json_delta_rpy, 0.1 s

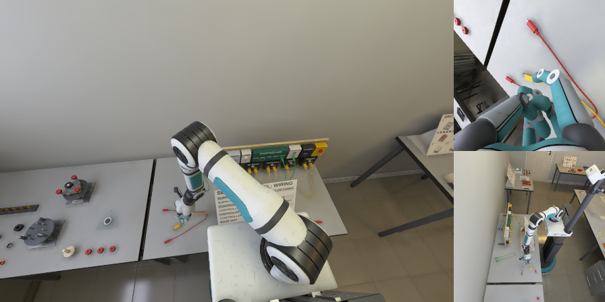R 348 391 883, -15 50 -85, -37 -83 -42, 28, tips 0 33 85, 20 -6 147, -6 -11 125, -12 17 147, 18 6 101. Base. Camera 15 179 1874, 59 -9 -80, -14 -99 0

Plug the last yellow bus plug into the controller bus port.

{"arm": {"position": {"x": -4.0, "y": -1.4, "z": -6.0}, "rotation": {"roll": 0.2, "pitch": -0.3, "yaw": 2.8}, "grip": 0.21}}
